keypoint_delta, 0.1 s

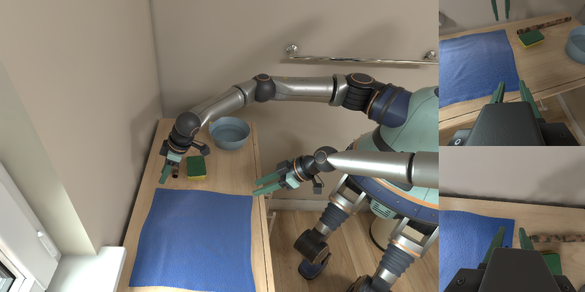R -153 686 625, -37 93 3, 4 -2 100, 31. L 141 677 576, -66 73 18, 23 -3 97, 31. Camera 768, 2 66 75, 100 -3 0

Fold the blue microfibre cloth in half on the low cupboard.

R488522498497498501499499501 L492530506495490508488487510
